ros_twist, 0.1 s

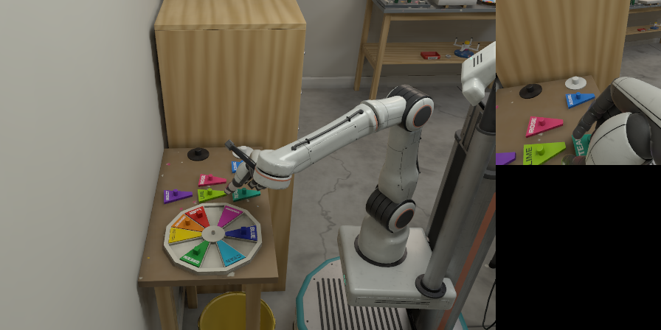R 542 45 75, 56 -22 -80, -37 -93 -1, 14, tips 21 41 177, 22 91 178, 9 62 106, -14 57 94, -30 55 84. Camera 457 1069 881, 3 -81 -58, -100 -4 0

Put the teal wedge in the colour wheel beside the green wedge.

twist: {linear: {x: -0.105, y: -0.103, z: -0.053}, angular: {x: -0.01, y: 0.02, z: -0.45}}
gripper: {position: 0.014}
thumb: {thumb_x: 0.000, thumb_y: 0.000, thumb_z: 0.000}
index: {index_x: 0.000, index_y: 0.000, index_z: 0.000}
middle: {middle_x: 0.000, middle_y: 0.000, middle_z: 0.000}
ring: {ring_x: 0.000, ring_y: 0.000, ring_z: 0.000}
little: {little_x: 0.000, little_y: 0.000, little_z: 0.000}
